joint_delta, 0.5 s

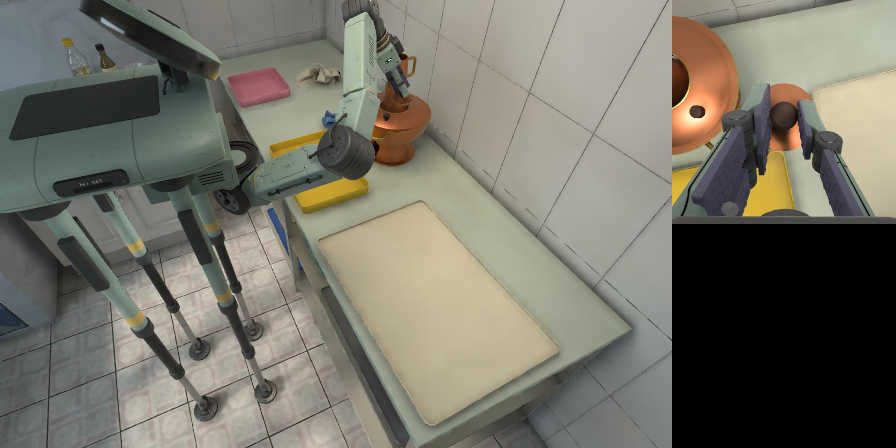R joints 46 120 -56 97 -82 104 -115, 719 78 389, 51 -6 -86, -10 -99 0, 20. Torso joints 614. Base. Camera 229 -826 945, 20 64 -74, 95 -32 -1

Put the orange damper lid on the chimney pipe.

R327523474328458515382480 B500500500
